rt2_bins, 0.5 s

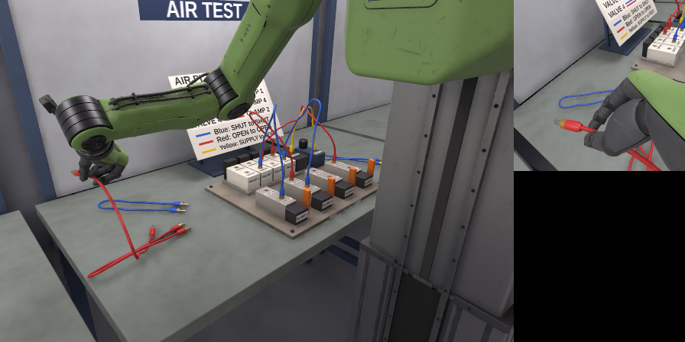R 331 -538 1060, 36 -52 -78, -89 -45 -11, 0, tips 20 38 125, 22 57 127, 6 33 91, -10 39 106. Base. Camera 452 212 1361, -55 -74 -39, -80 60 0

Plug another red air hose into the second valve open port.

0 128 128 131 128 128 128 255 128 128 128 128 128 128 128 128 128 128 128 128 128 128 128
